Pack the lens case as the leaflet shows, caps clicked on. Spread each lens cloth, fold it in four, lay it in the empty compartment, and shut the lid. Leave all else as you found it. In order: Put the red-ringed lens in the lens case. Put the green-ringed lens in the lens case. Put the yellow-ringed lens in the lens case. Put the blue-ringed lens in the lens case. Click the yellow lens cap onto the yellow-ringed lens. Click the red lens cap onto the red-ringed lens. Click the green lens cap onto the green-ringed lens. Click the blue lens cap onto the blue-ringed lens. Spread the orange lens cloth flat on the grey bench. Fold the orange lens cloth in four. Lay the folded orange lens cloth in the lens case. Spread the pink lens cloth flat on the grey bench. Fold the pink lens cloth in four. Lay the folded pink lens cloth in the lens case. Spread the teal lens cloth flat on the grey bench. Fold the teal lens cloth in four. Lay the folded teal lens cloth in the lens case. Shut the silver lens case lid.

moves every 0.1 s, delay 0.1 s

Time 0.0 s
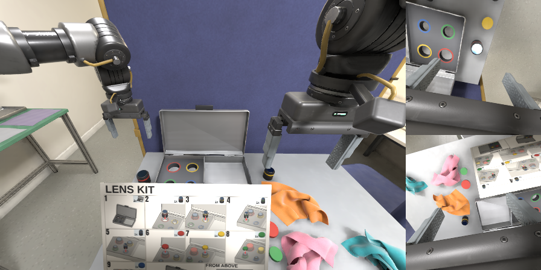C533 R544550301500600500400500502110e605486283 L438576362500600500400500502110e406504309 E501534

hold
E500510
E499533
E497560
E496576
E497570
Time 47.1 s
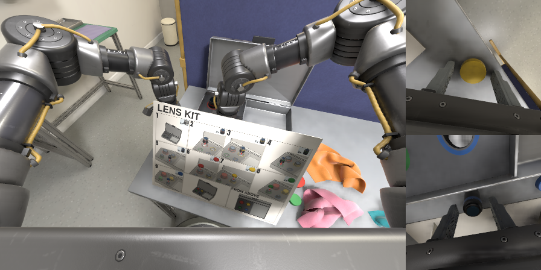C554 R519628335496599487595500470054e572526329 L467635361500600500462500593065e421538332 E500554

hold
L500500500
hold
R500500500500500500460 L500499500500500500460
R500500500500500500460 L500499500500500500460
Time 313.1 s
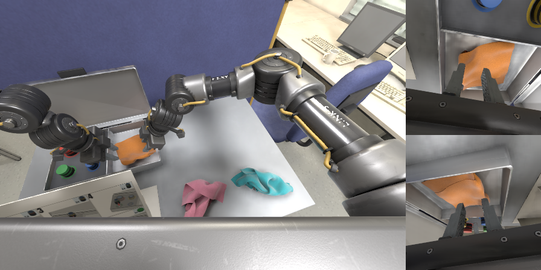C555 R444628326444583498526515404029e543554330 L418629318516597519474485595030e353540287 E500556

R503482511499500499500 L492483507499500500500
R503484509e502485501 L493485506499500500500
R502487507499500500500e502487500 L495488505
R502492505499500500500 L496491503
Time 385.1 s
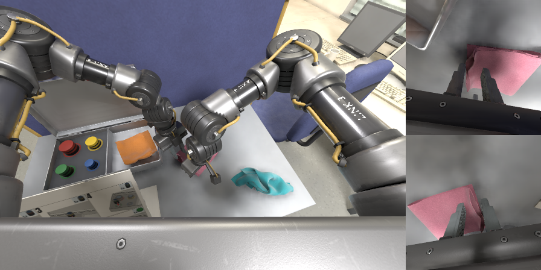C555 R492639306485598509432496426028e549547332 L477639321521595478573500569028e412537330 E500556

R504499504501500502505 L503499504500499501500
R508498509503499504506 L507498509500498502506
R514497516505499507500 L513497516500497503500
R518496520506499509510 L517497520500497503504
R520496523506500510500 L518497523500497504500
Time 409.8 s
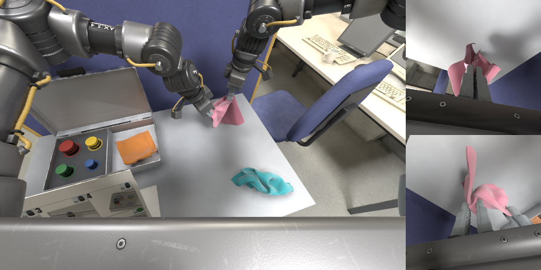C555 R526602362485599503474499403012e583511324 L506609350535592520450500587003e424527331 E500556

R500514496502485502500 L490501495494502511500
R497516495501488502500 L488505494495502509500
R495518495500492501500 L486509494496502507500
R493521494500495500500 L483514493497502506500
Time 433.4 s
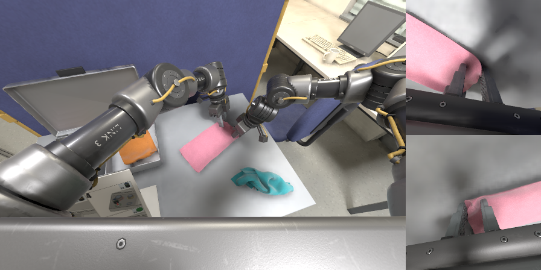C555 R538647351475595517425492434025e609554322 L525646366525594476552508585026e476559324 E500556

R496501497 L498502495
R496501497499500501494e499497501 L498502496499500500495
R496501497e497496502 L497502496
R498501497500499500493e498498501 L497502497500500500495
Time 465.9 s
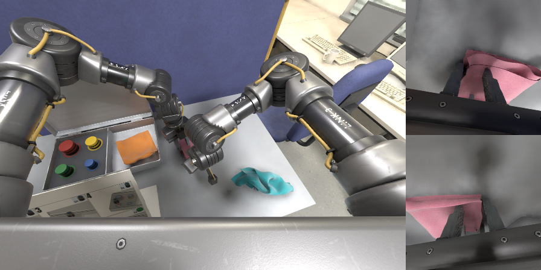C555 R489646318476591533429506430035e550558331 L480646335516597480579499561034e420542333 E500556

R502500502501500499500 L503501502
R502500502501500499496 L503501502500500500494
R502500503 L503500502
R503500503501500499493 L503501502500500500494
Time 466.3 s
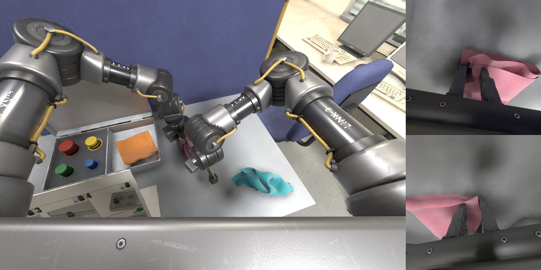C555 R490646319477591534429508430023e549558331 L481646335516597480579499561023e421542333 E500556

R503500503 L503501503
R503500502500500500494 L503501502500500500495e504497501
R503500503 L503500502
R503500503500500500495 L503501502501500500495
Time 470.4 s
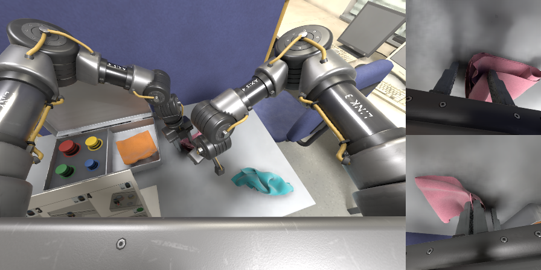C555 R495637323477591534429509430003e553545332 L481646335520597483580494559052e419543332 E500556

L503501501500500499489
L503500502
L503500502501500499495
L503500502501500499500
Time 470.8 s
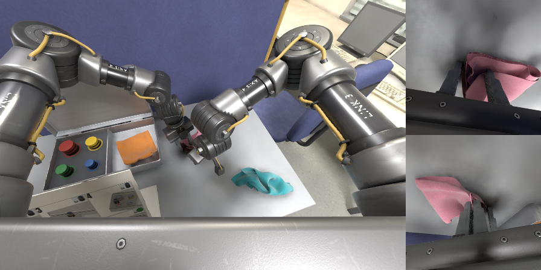C555 R495637323477591535429509430003e553546332 L482647336520596483580493559041e419544332 E500556

L503500501501500499492
L502500502501500499500
L502500502501500499495
L503500502e503499500
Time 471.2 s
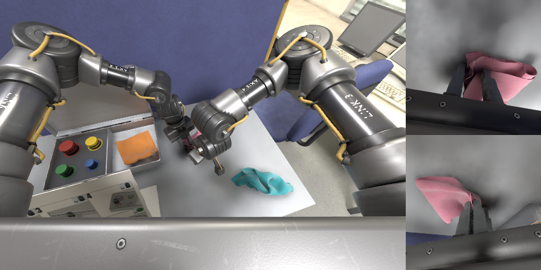C555 R495637323477591535429509430003e553546332 L483647337522596485580491559024e419544332 E500556

L503500502500500499494e504498500
L503500502500500500500
L503500502500500500494
L503501502
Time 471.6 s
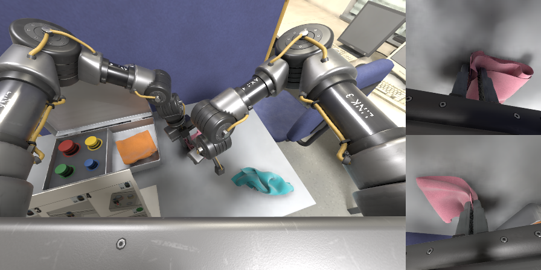C555 R495636323477591535429509430003e553545332 L484646337523596485580491559012e420543333 E500556

L503500502500500500496
L503500502
L503499502500500500495
L503499502
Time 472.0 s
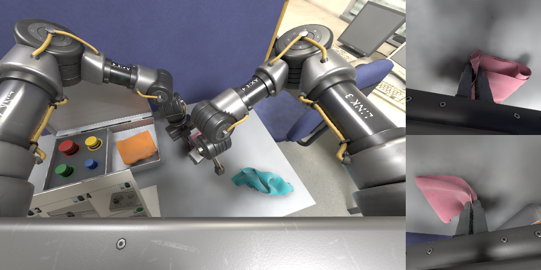C555 R495637323477591535429509430003e553545332 L485646338522596485580491559004e421543333 E500556

L502498502
L502497501
L501497501
L501496500
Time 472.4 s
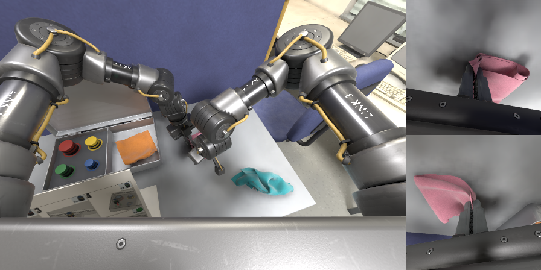C555 R495637323477591535429509430003e553545332 L486646339522596485580491559004e422542333 E500556

L501494500
L501490500
L500487501
L500485501
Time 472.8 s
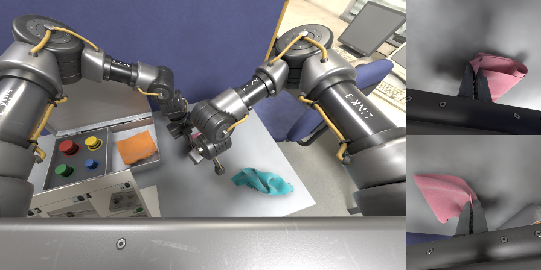C555 R495636323477591534429509430003e553545332 L486643339523596485580491559004e422540332 E500556

L501486501
L501489500
L501492501
hold
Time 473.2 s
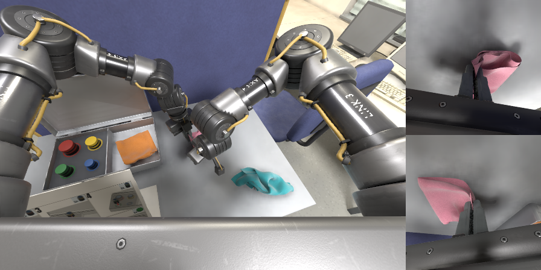C555 R495636323477591535429509430003e553545332 L487638339522596485580491559004e421537332 E500556

R500500499 L500498500
L500499500
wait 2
R502496501500499500500 L501495501500498500500
R504491503500497500500 L502490503500496500500
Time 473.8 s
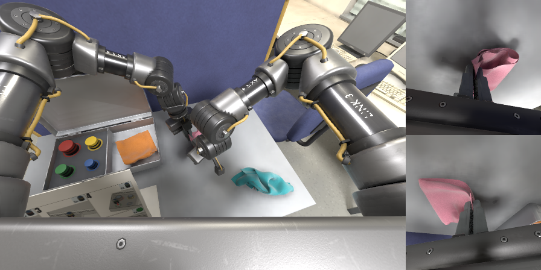C555 R495636323477591535429509430003e554545332 L487637339522596485580491559004e421536332 E500556

R507484506499494500500 L504483505500494500500
R509480508499492500500 L504480505500492500500
R509478509500490500500 L503477505500490500500
R506478510500488500500 L500476505500489500500
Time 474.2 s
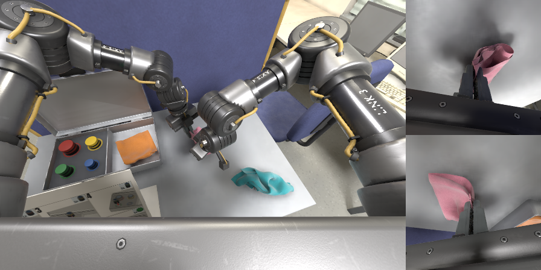C555 R497630326474591532435509424003e563540333 L488631341524596487574491566004e420532331 E500556

R502477511500486500500 L495476505500487500500e489483495
R499477511500485500500 L492477504500485500500
R497478510500485500500 L490478503500484500500
R495480510500485499500e515487497 L489480502500484499500
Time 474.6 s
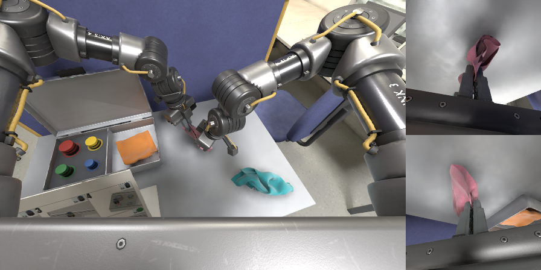C555 R498622330469591527450509414003e573536332 L486622343526596492561490579004e415527329 E500556

R492483509501484499500e509488497 L487483501501485499500
R490486508502484499500 L485486500502485499500
R489488508502484499500 L484488499502485499500
R489488508502485499500 L484488499502484499500
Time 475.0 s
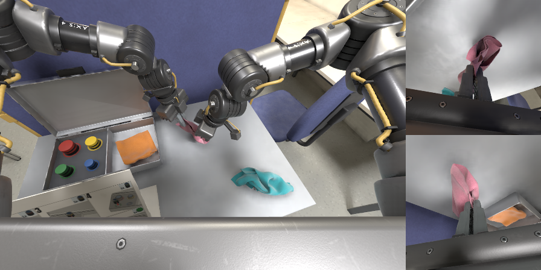C555 R496615333465591522467510406003e576532331 L482616343527596498546489588004e408524327 E500556

R489489508502485499500 L484489499502484499500
R489489507502485499500 L483489498502484499500
R488488507502484499500 L483489498501485499500
R489489507502485499500 L484489498501486499500e483490490
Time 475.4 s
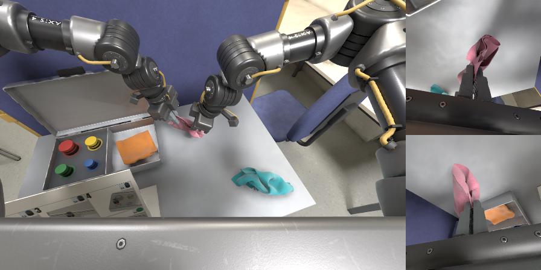C555 R491611336463591517487513402003e575530331 L475612343528596507526486596004e400522323 E500556

R491492505501488500500 L488492499501489499500
R495495503501493500500 L492495499501492499500
R498498501 L496498500501496500500
R500499501501499500500 L499498500
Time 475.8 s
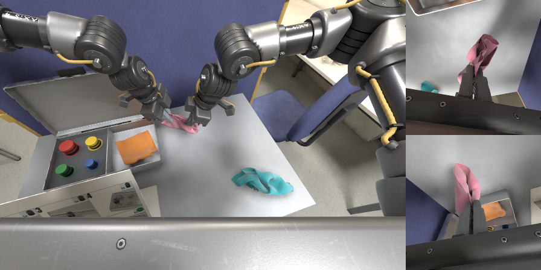C555 R488608338461591512503515401003e574529331 L471609342528595512510484598004e395520321 E500556

R500500500500499500500 L500499500
hold
hold
hold
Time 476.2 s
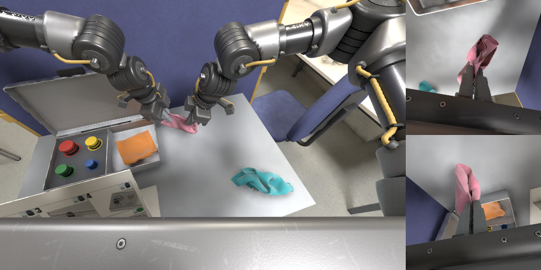C555 R487608338460591512505515401003e574528331 L470608342528595514509483598004e395519320 E500556

hold
hold
hold
hold
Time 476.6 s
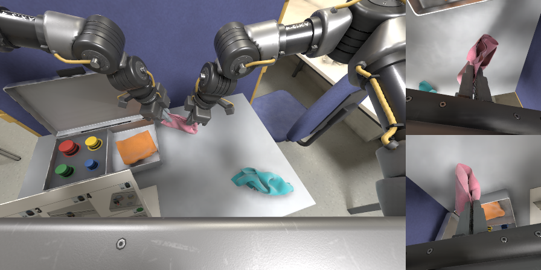C555 R487608338460591512505515401003e574529330 L470608342528595513509483598004e395520320 E500556

R500500500500500499500
hold
R498499501500499500500 L497499500500499500500
R493498501501497500500 L492498499500497500500
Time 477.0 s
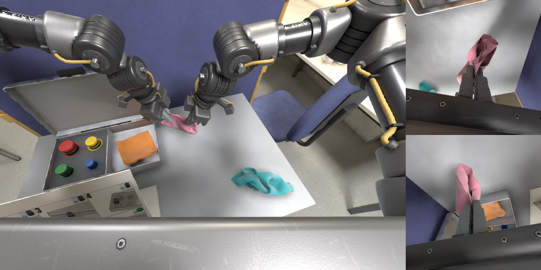C555 R487608338461591512505515401003e574528330 L470608342528595514509483598004e395520320 E500556

R486496502501495500500 L485496499501495500500
R479494503502493500500 L478494499502493499500
R474493504502492501500 L473493499502492499500
R473492504502492501500e478494499 L472492499502491500500
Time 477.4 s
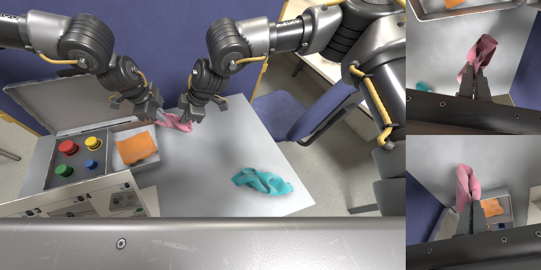C555 R481606339460591511512517402003e570528331 L464607342527595517502482598004e390519318 E500556

R473493504502491501500 L473492499502491500500
R474493505502491501500 L474492499502491500500
R474493504502491501500 L473493498502491500500
R473492504502492501500 L472493498502491500500e480495481
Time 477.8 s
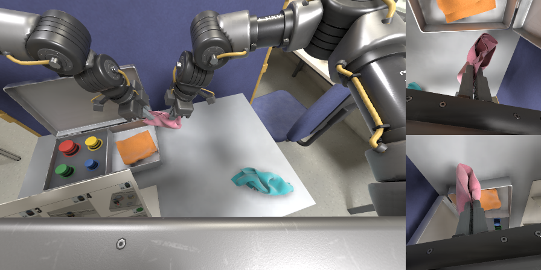C555 R470603341457590508524520405003e559526330 L452603342525594523489479597004e379518310 E500556

R472493504503492501500 L472493499502491500500
R473494504502492501500 L472494499502492500500
R473497503502492501500 L473497498501492500500
R473499502501493501500 L472500497501493500500
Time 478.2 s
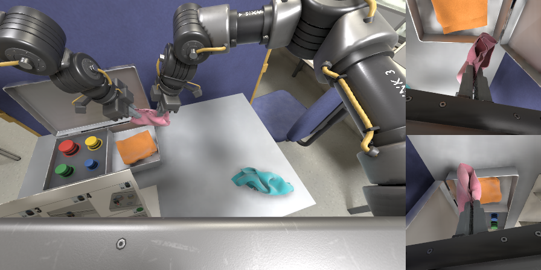C555 R459600343456589505534522409003e550525329 L441601341522593528478477595004e371518302 E500556

R473502500501494501500 L473501497501494500500
R473503500501495501500 L472502496501494500500
R472504499501494500500e472502493 L473502496500494500500
R472503500501494500500e472502492 L473502496500494500500
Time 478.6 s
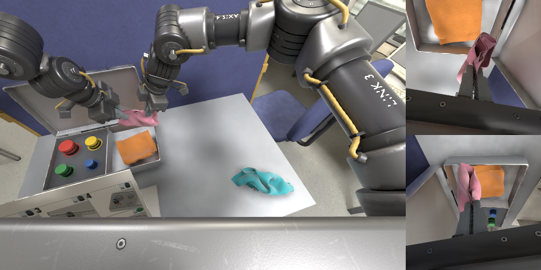C555 R448602343454589502541524412003e540527327 L431602340520593531471476592004e363521295 E500556

R473504500501494500500e473501491 L474503496501494501500
R476506501501495501500 L475506497501494501500
R480511502501496501500 L480511499
R486516504 L485516502501498500500
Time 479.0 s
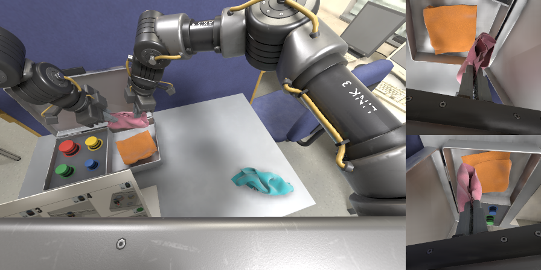C555 R439604343454589500547525415003e530529324 L421605339517593533464475590004e358525289 E500556

R491521505 L490521505
R494524506501500500500 L492524506e497513500
R496522506502500500500 L495522506501500500500e499510502
R498517505 L497516504
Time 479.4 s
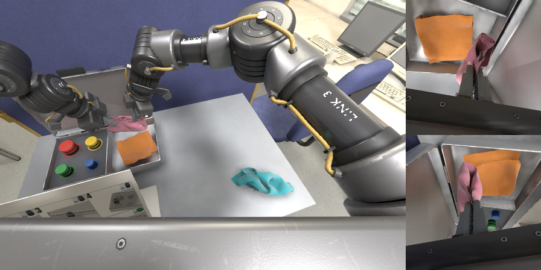C555 R435613345453588500548526416003e525536323 L418613341517593534464474590004e356529288 E500556

R499509503 L498509502
R500504501
hold
hold
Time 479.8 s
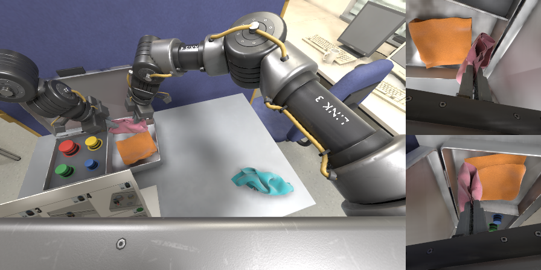C555 R435615346453588501548526416003e524537323 L417616342517592534464473590004e356531289 E500556

R501500500
hold
hold
hold
R501504500501500500500 L500503500501499500500
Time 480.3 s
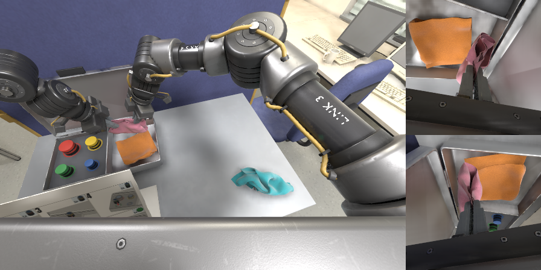C555 R435615346453588501548526416003e524537323 L417616342517592534464473590004e356531289 E500556

R501508500 L500508501
R500514500502500500500 L500513500502500501500
R500517500503500501500 L500516499503500501500
R501519496503500501500 L501518496503500500500
